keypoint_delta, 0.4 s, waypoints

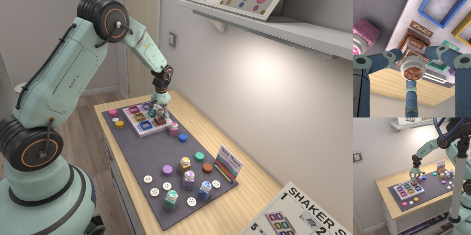R -25 584 809, 2 99 13, -55 -10 83, 42, tips 0 -25 146, 27 14 146, -27 14 146. Base. Camera 685, 6 60 80, 99 -10 0

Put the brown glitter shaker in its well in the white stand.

R502508506491499502506505478t500505499i493497497m507496498 B501500499
